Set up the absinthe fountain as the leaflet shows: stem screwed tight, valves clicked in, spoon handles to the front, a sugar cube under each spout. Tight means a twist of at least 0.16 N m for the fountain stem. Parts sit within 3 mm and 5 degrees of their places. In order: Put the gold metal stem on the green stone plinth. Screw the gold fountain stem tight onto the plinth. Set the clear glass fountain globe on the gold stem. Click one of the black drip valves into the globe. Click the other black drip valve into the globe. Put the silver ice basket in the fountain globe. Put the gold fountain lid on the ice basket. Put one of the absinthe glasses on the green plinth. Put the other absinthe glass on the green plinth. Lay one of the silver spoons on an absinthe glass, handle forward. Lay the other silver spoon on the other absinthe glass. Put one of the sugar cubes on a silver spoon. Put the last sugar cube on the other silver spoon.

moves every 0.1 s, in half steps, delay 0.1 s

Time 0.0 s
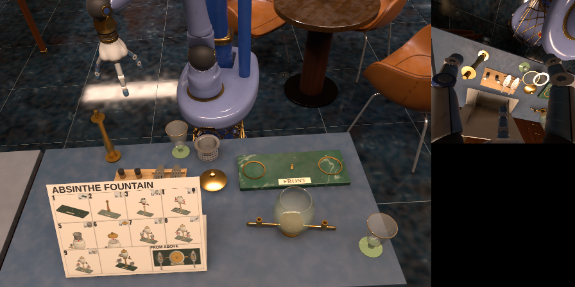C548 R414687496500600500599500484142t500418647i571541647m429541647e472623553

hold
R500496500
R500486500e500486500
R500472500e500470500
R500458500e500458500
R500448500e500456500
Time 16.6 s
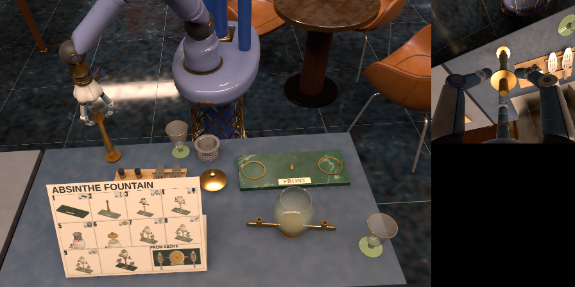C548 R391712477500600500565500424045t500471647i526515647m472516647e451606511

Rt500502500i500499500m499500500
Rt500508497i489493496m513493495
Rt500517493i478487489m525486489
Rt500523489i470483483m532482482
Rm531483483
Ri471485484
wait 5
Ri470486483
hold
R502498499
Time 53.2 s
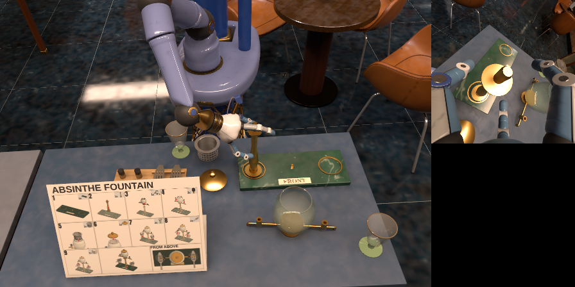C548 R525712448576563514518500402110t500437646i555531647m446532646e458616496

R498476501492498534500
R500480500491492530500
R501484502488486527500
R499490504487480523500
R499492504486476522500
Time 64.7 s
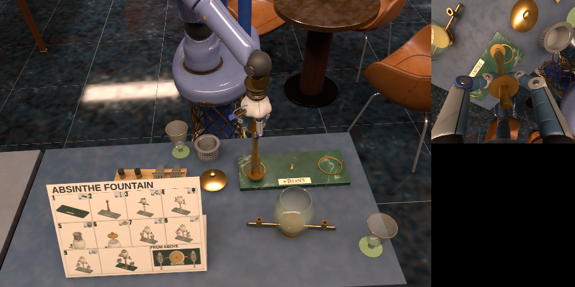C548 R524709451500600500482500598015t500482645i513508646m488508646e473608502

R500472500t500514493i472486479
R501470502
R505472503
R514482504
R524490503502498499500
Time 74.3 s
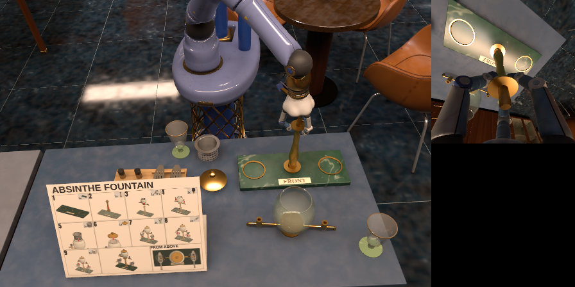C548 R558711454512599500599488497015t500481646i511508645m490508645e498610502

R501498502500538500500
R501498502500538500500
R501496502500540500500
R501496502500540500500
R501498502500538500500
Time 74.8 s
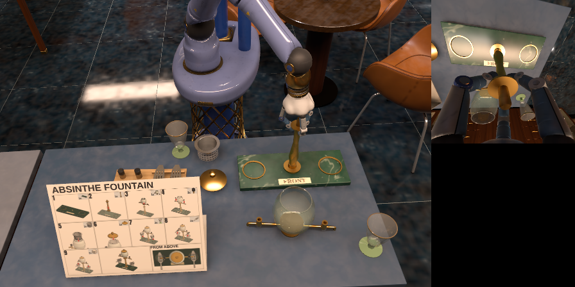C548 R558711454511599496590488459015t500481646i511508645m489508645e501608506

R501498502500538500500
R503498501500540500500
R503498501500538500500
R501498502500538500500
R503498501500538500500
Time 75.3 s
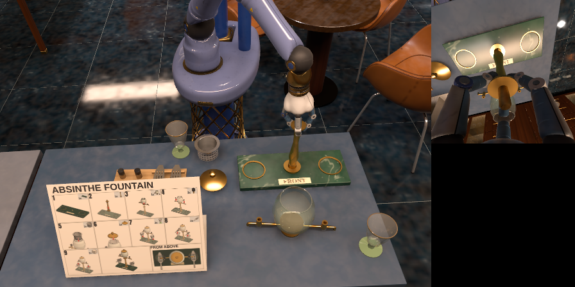C548 R558712454509599492570488430015t500481645i511508645m489508645e505607509

R503496501500540500500t501512495i472485478
R503498501500540500500t501512495i471485477
R503498501498538501500t501513495i472485478
R503496501498538501500t501513495m525488482
R503498501500538500500t501513495
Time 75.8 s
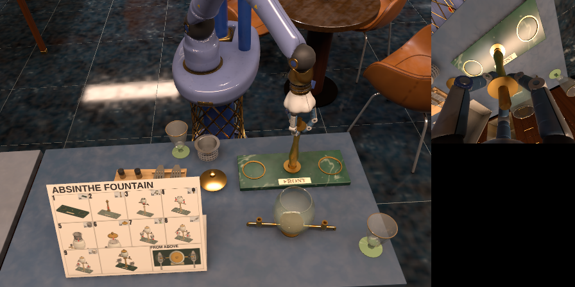C548 R558712454505599489540488409015t500481646i511508645m489508645e508607512

R503498501500538500500t501513494
R503498501500538500500t501513494
R503498501500540500500t501513494
R503498501500540500500t501513494
R503498501500538500500t501513495
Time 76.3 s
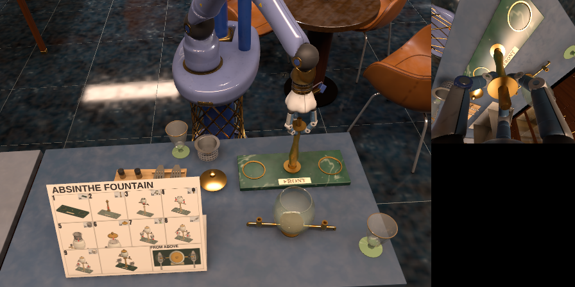C548 R558712454501599488505488401015t500481645i511508645m489508645e512607514

R503498501500538500500
R503496501500538500500
R503498501500538500500t501513494
R503498501500538500500t501513494i473484478
R504498501498540501500
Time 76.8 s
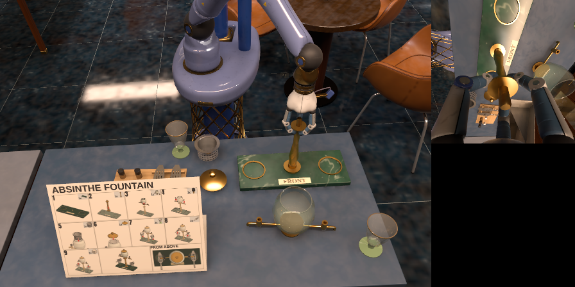C548 R558712454497599489474488404015t500481645i511508645m489508645e515608515

R504498501498540501500
R504496501500538500500
R504498501500538500500
R504498501500538500500
R504498501500540500500t501513494i474484479
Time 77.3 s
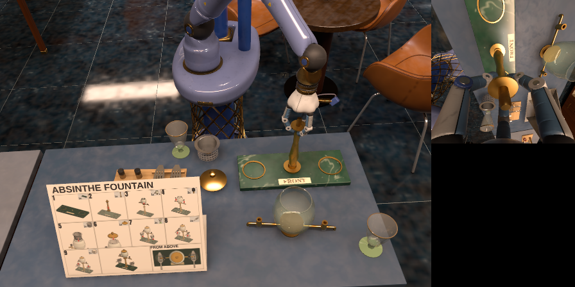C548 R558712454492599490439488422015t500481645i511508645m489508645e519610516

R504496501500540500500t501513494
R504498501500538500500t501513495
R504498501500538500500t501513495i474484480
R504498499500538500500
R504498499498538501500t501513494
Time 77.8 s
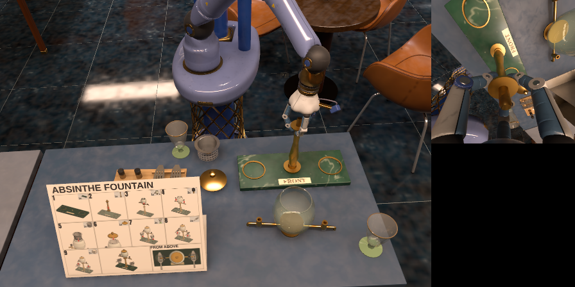C548 R558712454489599494415488449015t500482645i511509645m489508645e522612517

R504498499498538501500t501513494i474483479
R504498499500540500500t501513494
R504496499500540500500t501513495i474484480
R504498499500538500500t501513495
R504498499500538500500t501513494
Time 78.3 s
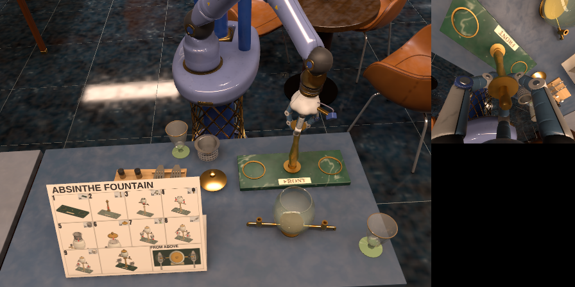C548 R558712454488599498402487482015t500482645i511509645m489509645e525614517

R504498499500538500500t501512494
R504498499500540500500t501513494
R502498499500534500500t501512494
R502498499500524500500t501512494
R502496499500514500500t501512494m524487482
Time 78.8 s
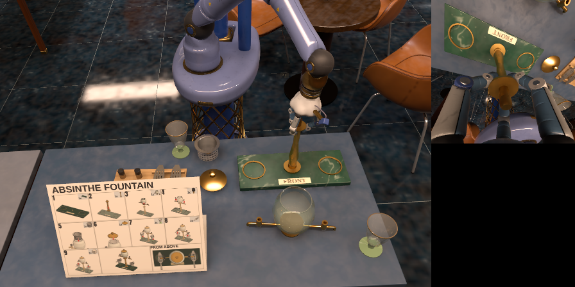C548 R558712454488599502402487514015t500482645i511509645m490509645e527615516

Rt501512495i474483480
R504498499500502500500t501513495
Rt501513495
R500496500t501513494
Rt501513494
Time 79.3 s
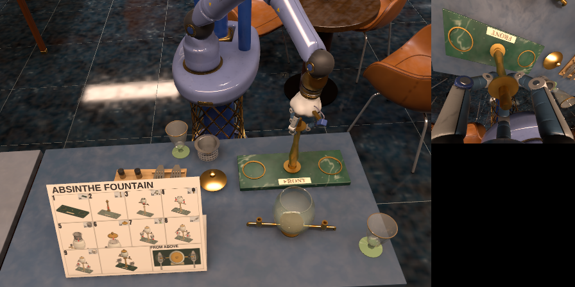C548 R558712454488599502402487517015t500482645i511508645m490508645e527615516

Rt501513494i474483479
Rt501513494m524487483
Rt501513494
R500496500500500500500t501513494
Rt501513494
Rt501513494
Rt501514494
R500500500t501509497i482488488m516491490
Rt500502499i495497498m504498498
Rt500499500i501500500m499500500
Rt500499500i501501500m499501500
Rt500498500i501501500m499501500
Rt500498500i502501500m499501500
Rt500492500i509504500m491504500
Rt500492500i511505500m489505500
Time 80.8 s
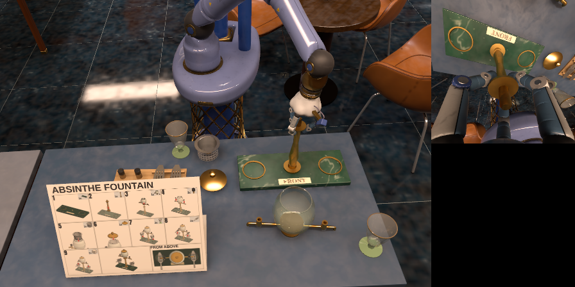C548 R558712454488599502402487517024t500477646i516511646m485510646e527615516

hold
Rt500498501m494502501
R500500500499498496500
R499506498498492482500
R499508498496490476500
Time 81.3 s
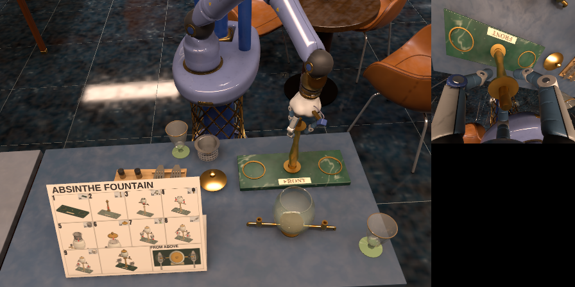C548 R558712454490599501402490515042t500471647i525515646m476514647e526615517

R497504497497494484500
hold
R500500500
hold
R500500500500486500500
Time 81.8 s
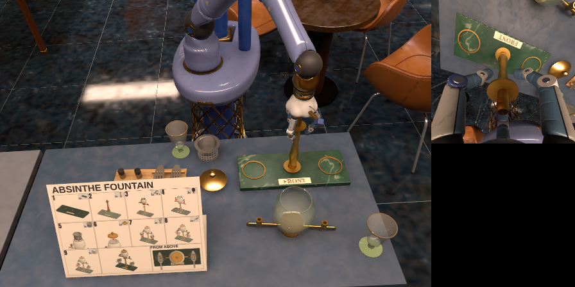C548 R558713454500600500401500512042t500471647i525515646m475514647e522612516

R500500500500450500500
R501500502500416500500
R498498501500400500500
R500498500500398500500
R500500500500398500500
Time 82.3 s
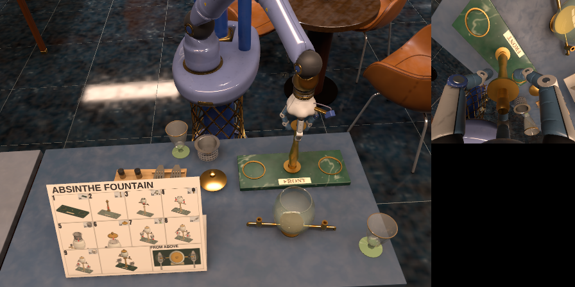C548 R558713454500600499418499443042t500471647i525515646m475514647e518611513

R500500500500400500500
R500500500502400499500
R500500500502398499500
R498500501500398500500
R498498501500398500500
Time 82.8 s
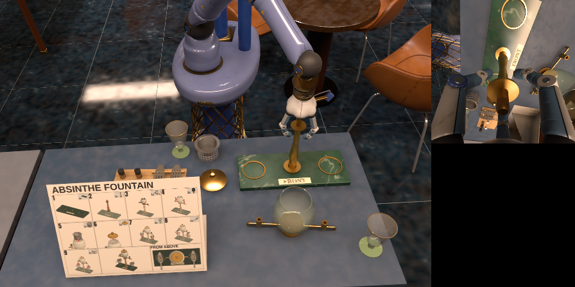C548 R558713454500600500497500400042t500471647i525515646m475514647e512611509

R500498500500398500500
R500500500500398500500
R500500500500400500500
R500500500500398500500
R500500500500398500500
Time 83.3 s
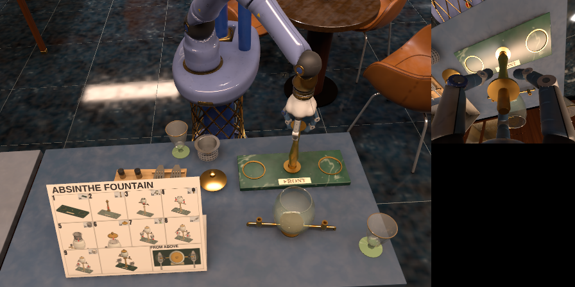C548 R557713454500600500573499431042t500471647i525515646m475514647e508611506

R500500500500398500500
R500498500500398500500
R498498501500400500500
R499500503500398500500
R501500502500398500500
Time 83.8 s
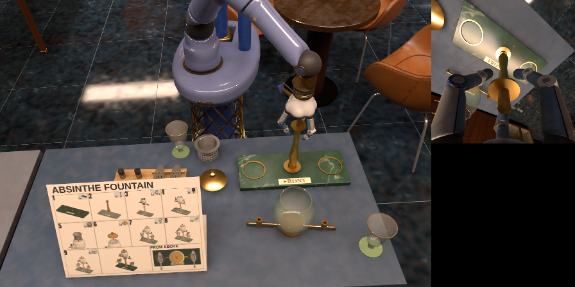C548 R557713454501600500596499528042t500471647i525515646m475514647e502613500

R500500500500400500500
R500500500500400500500
R500500500498398501500
R500500500498398501500
R500500500500398500500
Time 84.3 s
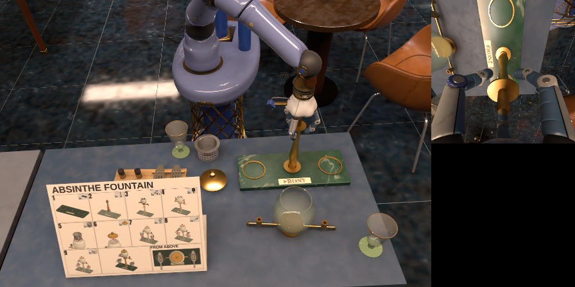C548 R558713454500600500542500591042t500471647i525515646m475514647e498615496

R500498500500400500500
R498500501500400500500
R498500501500410500500
R500500500500448500500
hold
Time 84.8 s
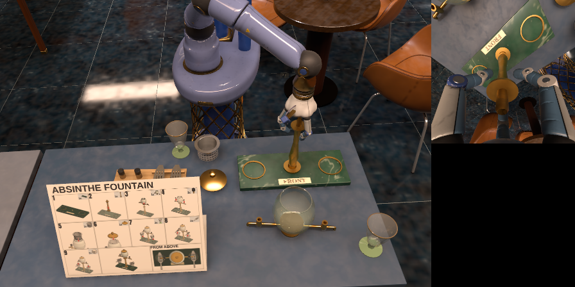C548 R558713454500600500457500590042t500471647i525515646m475514647e492619491

hold
R500500500500500500500t500505500i498498500m503498500
Rt500506500i497497500m504497500
Rt500506500m505497500
Rt500506500i496498501m505498500
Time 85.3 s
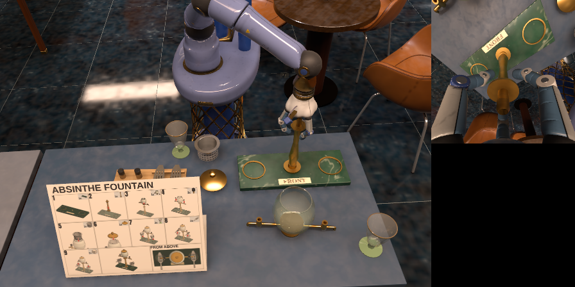C548 R558713454500600500456500590035t500476647i523513646m478512647e492619491

Rt500506500i496498501m505498500
Rt500506500i496498500m505497500
Rt500506500i495497500m505497500
Rt500501500i495497500m505497500
Ri495497500m501499500
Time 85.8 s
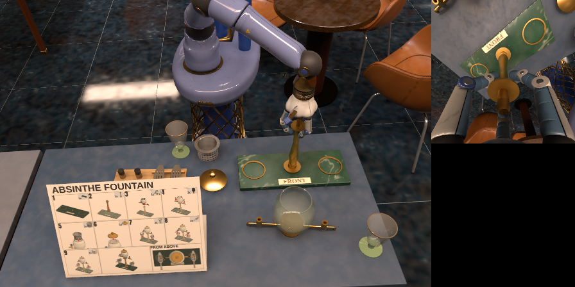C548 R558713453500600500456500590020t500483647i517510647m485509647e492619491

Ri495497499
Rm500500499
Rt500506498i495498498m507496497
Rt500509496i492495495m512494494
Rt500509496i491495495
Rm510494495
Rm510493495
Ri491495495
Ri490495495m511493495
hold
R498498501500512500500t500508497
R498498501500546500500m512493494
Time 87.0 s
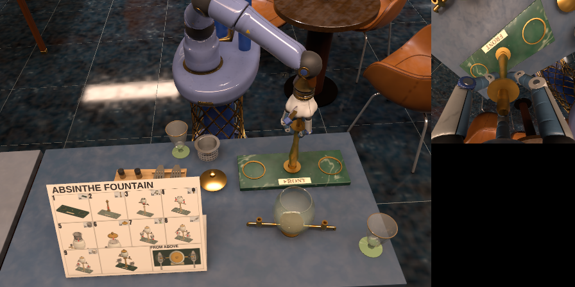C548 R558713454500600500457500590016t500484646i514508646m486508647e492619491

R500498500500578500500t500509496i489495494
R500498500497592499500i489494494m512492493
R500498500498596501500t500510495i487494493m513491492
R500498500500596500500
R500498500500594500500m513491493
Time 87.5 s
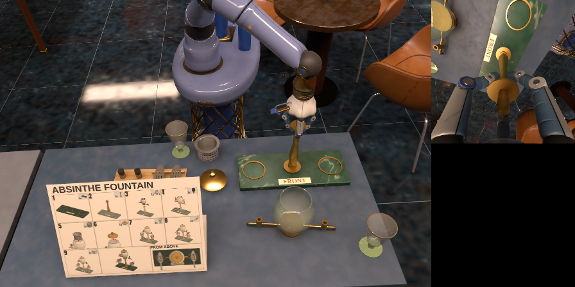C548 R558713454500600500530500595016t500484646i514508646m487508647e497616496

R498496501500592500500m512491493
R500498500500594500500
R500498500500596500500
R500498500500594500500
R500498500500594500500
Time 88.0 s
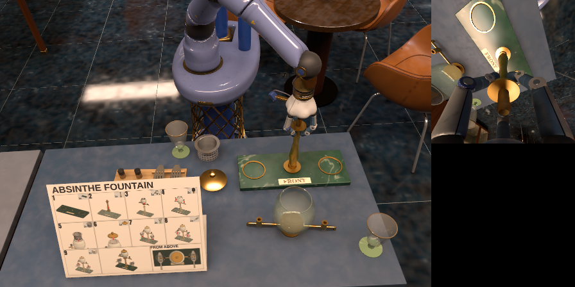C548 R557713454501600500592499539016t500485646i514508646m487509647e502613500

R500496500500594500500
R500496500501594502500
R500498500501594502500
R500498500500594500500
R500496500500594500500
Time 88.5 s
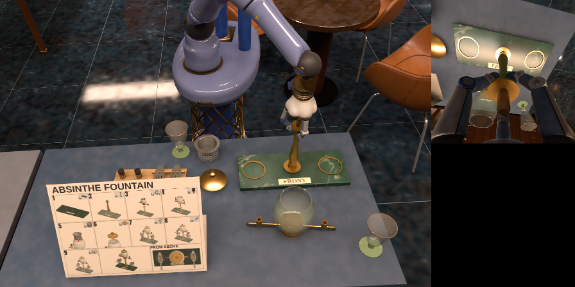C548 R557713454501600500589499455016t500484646i514507646m487508647e506611504

R500498500500594500500
R500498500500594500500i486495493
R500496500501596502500
R500498500501594502500
R500498500500594500500
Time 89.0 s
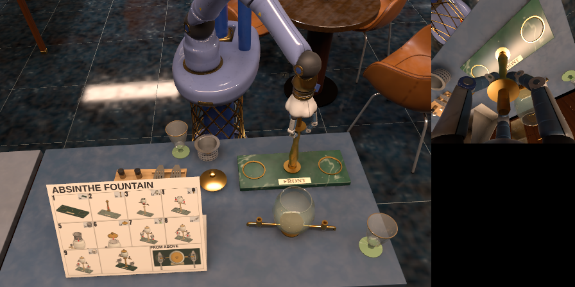C548 R558714454500600500522500403016t500484646i514508646m486508647e512611508

R498498501500596500500
R498498501502594499500
R498496501502594499500
R498496501500594500500
R498496501500594500500
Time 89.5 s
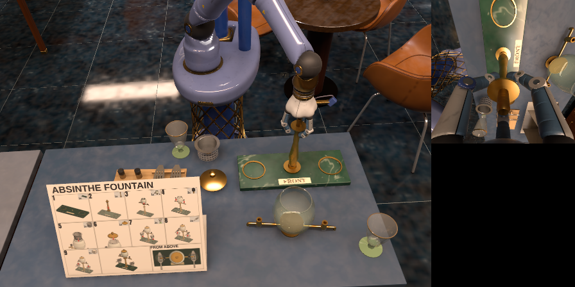C548 R558714454500600500440500420016t500484646i514508646m486508647e516611512

R498496501500594500500
R498496501500592500500
R498496501500594500500
R498496501499594498500
R498498501499594498500
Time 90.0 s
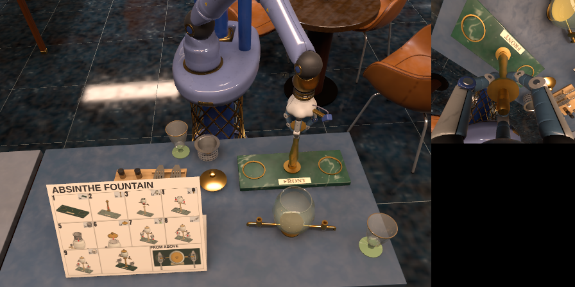C548 R558714454500600500400500495016t500484646i514508646m486508647e521612516

R498498501500582500500
R498498501500548500500
R498498501500516500500
hold
hold
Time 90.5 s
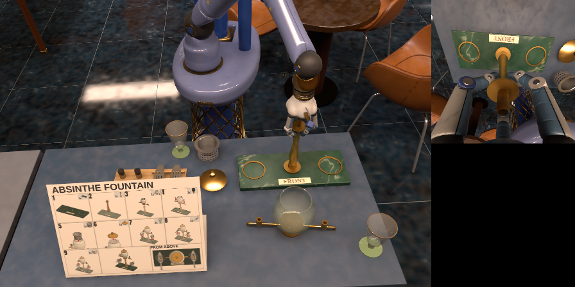C548 R558714454500600500409500542016t500484646i514508646m486508647e524613517

Rt500506498i491497496m508494496
Rt500501499i498499499m502499499
Rt500499500i501500500m499500500
Rt500499500i501501500m499501500
R500498500t500499500i502501500m499501500
Rt500498500i502502500m498501500
Rt500493500i506504500m494504500
Rt500492499
Rt500495500
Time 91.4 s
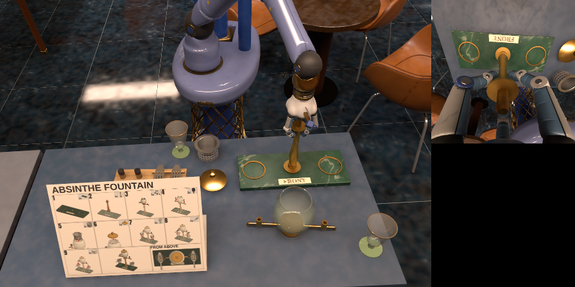C548 R558713454500600500409500541028t500477647i519510647m481511647e524612517

Rt500499500
R500500500500486500500i501501500
R500500500500446500500
R500498500499410498500
R498498501500394500500
